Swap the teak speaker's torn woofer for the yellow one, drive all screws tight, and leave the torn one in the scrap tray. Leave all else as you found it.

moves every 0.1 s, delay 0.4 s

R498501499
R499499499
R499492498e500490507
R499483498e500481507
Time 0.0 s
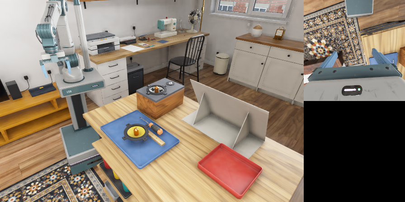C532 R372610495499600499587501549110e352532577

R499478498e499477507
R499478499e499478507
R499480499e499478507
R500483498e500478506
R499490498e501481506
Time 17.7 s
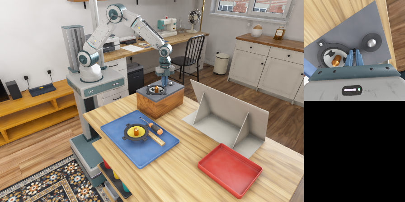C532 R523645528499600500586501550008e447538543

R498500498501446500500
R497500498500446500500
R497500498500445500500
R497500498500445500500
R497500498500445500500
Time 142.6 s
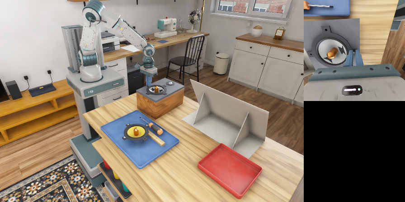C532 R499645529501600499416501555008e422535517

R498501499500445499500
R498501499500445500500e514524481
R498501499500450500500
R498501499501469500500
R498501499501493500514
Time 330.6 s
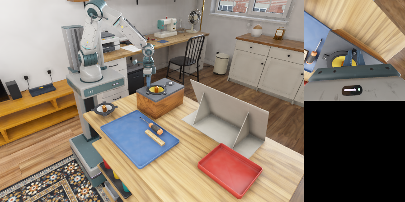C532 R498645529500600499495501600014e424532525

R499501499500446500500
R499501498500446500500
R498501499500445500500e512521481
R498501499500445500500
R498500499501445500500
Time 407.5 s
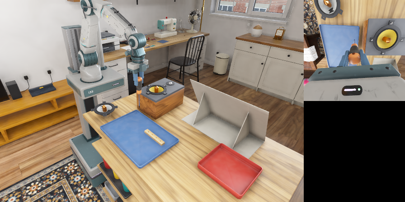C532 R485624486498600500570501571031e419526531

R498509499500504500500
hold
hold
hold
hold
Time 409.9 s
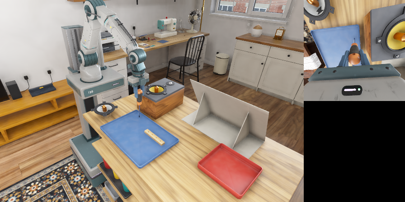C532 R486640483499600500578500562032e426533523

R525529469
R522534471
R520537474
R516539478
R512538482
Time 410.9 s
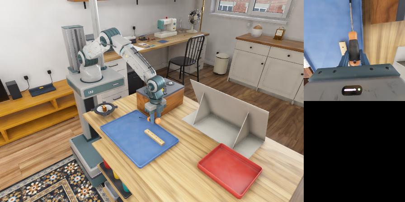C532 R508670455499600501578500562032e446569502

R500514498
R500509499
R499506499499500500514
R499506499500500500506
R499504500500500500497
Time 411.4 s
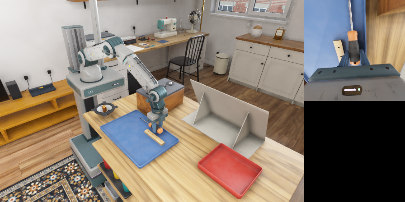C532 R510679454499600501578501562032e449576500

hold
R499501499500500500497
hold
hold
hold
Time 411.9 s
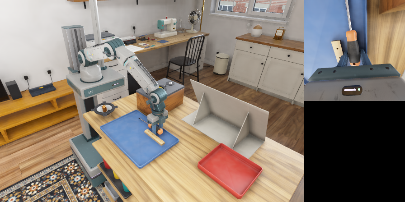C532 R510680454499600500578501562042e449576500

R499501500
hold
R499501500500500500503
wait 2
R499490499
R498478500501500499503
R493467502501500499503
R488462504500499500500
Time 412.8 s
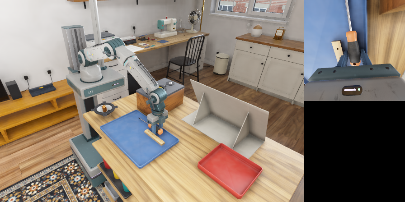C532 R510680454499600500578501562039e449576500

R483457507499493499500
R477457510498487498500
R467463513497484497500e474455519
R460473516497484497505
R454484519498484497500
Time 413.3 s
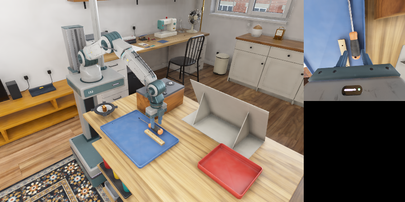C532 R506662456500600499575500566042e442561504

R452492521499483497497
R451498520499483497500
R452501519499484496500
R452502520499484496500
R451501521499484497500
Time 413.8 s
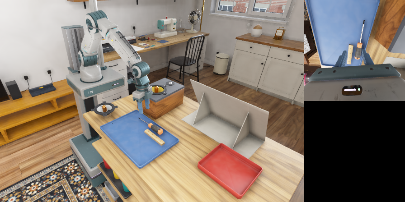C532 R487648464506600495555501584047e421539512

R451500521500484496500
R452500521500484496500
R452502521500483496500
R454505522500483496500
R458509519501484496500
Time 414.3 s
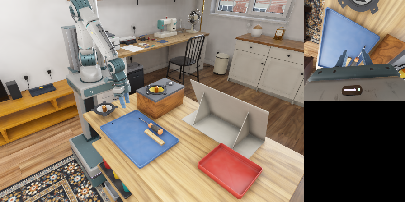C532 R461648476515599495526501596044e401528520

R463512515501484496500
R468513513501483496500
R472512513501483497500
R478511512501484497500
R484510509501485496500
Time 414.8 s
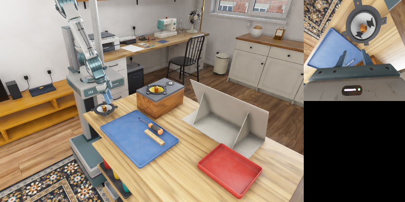C532 R438650488524597500496501600044e382525525

R491507504501490497500
R496503500
hold
hold
R501508500
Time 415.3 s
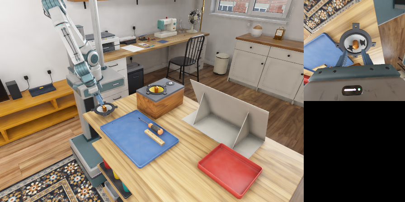C532 R426656495529595509467501594044e368529521

R504515501501500501500
R505520502
R505521501
R504519502
R504516501
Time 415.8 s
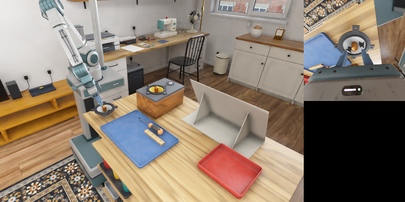C532 R426658495529595510466501594044e369531518

R504512501
R503509500
hold
hold
hold
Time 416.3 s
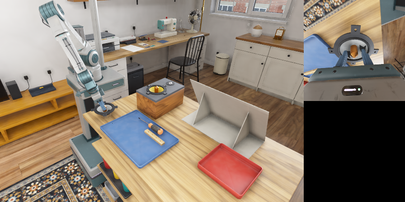C532 R429668496529595511466500594044e373536509

R499501500500500500460
R499501499500500500460
R499501499500500500471
hold
hold
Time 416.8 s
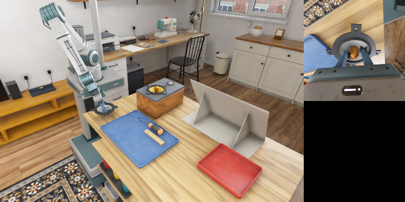C532 R430669497529595511466500594043e373537508

hold
R499494499
R499486500
R499477499
R499471498
R499471497
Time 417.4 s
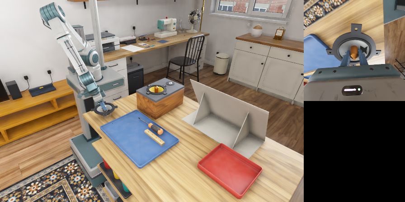C532 R430669497529595511466500594025e373536509

R499474498
R500479499
R499483499
R499490499
hold
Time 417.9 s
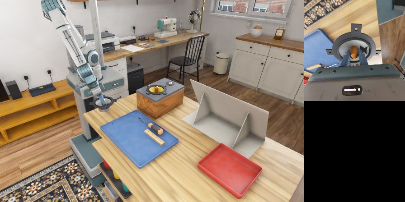C532 R430655497528595510466500594025e371528522

hold
hold
hold
B499500497
B495500488
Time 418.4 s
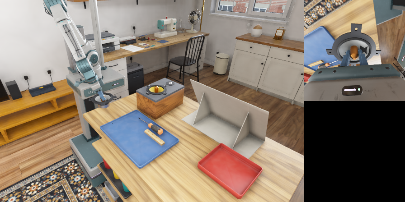C532 R430651497528595510466500594025e372526526

B488500474
B482501462
R497498499 B478501453
B474501445
R499499499500501500500 B470501438
B468502431
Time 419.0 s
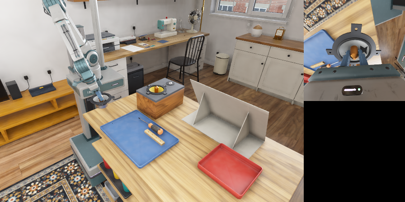C532 R421651497529595508473500596025e365526530

B467502427
B467502427
B468502430
B470502433
B474502440
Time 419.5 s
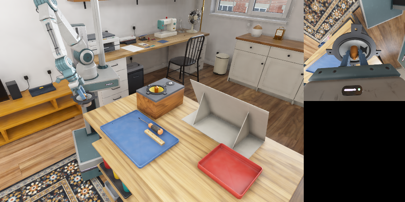C532 R390651503530595500499500600025e345526550

B478501450
B482501461
B488500472
R500499498 B494500484
B499500492
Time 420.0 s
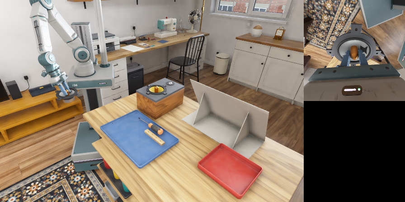C532 R365651515530595493521500598025e331526572

R501500497500499500500 B503500489
B506500479
B507500467
B509500457
B512499450
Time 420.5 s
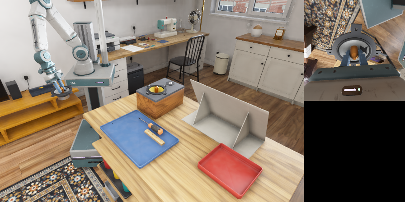C532 R358650520529595491528500596025e329526577

B514499443
R498500498 B515499436
B516499430
R497499500500501499500 B518499425
B519498421
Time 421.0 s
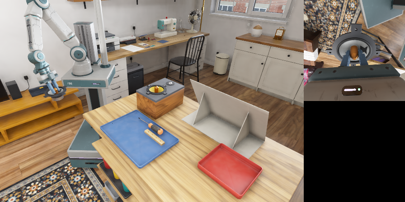C532 R345650517528595488540500592025e324526576

B520498417
B520498416
B520498417
B520498412
B520498420
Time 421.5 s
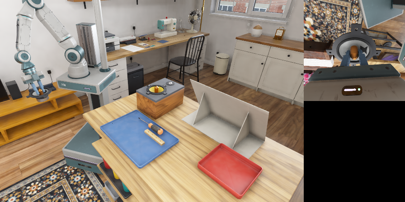C532 R320651515523595481564500577025e314526581

B519498426
B516499431
B514499437
B513499444
R502499496 B512499452
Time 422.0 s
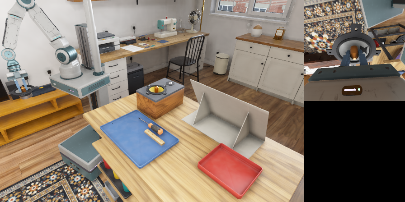C532 R291650524517595475584500555025e304526584

B510499461
B507499471
R499500498 B505500481
B502500491
R498501498500499500500
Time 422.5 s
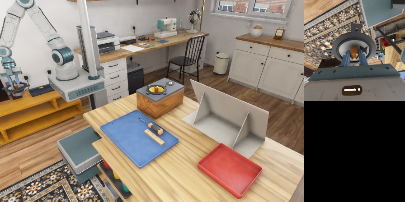C532 R273650535511595471594500535025e299526590

hold
hold
hold
hold
hold
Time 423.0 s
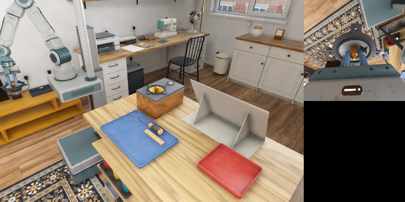C532 R269650538510595471595500531025e298526591

B503500503
B507500509
B511500517
B515500524
B520501529
R498501498 B524501535
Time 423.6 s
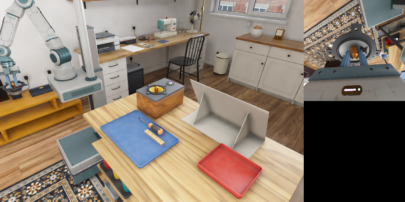C532 R268650536510595471595500532025e297526589

B529501543
R499500498 B534502545
B538502545
B540503550
B541503557
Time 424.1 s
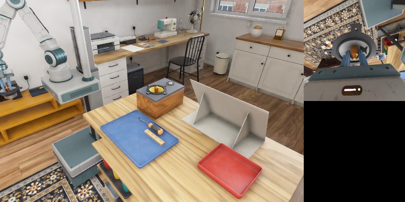C532 R267651519513595472590500544025e288526576

B543503564
B546504568
R499501497 B548504573
B550505574
B555505579
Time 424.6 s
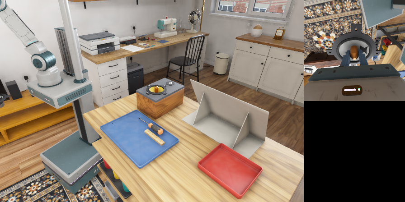C532 R266650487519595476579500562025e276526547

R499497510499500500500 B555505578
B555505578
B557505581
B558505580
B558505582
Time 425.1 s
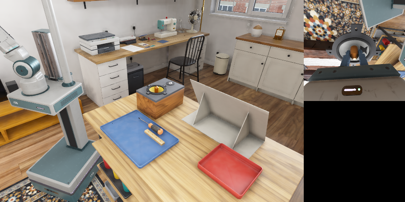C532 R278651445525595482557500582025e271525508

B557506583
B557506582
B556505579
B555505575
B554505575
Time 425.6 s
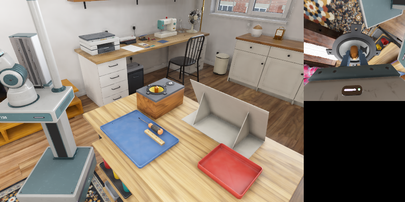C532 R308650403530595493524500597025e279525464

B552505572
B550504568
B548504563
B545503560
B542503556
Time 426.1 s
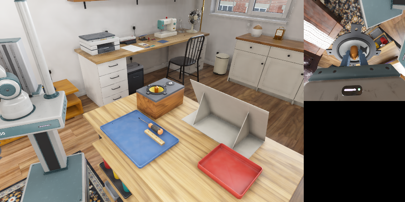C532 R341650378530595501497500600025e298525425

B539502551
B536502546
R499503500 B533502541
B529501536
B524501529
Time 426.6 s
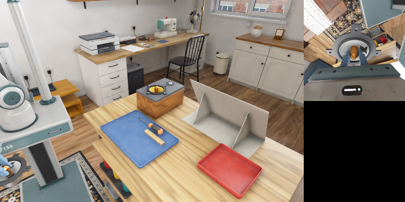C532 R375650365529595509472500596025e322525399

B520501524
B517501521
B513500515
R499503499 B508500509
B504500504
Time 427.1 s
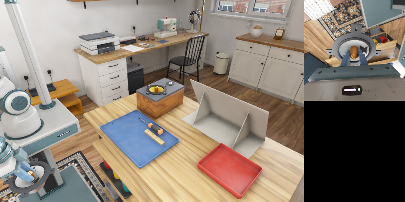C532 R397650360528595513458500591025e339525387

hold
hold
R500499500 B500500500
B504500501
B514500503
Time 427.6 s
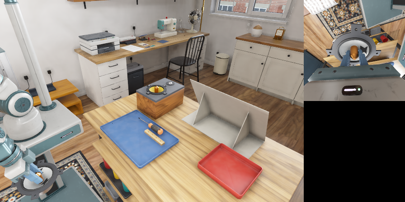C532 R402650359527595514455500589025e344525383

B528500505
B542500502
B551500501
B557499504
B560499506
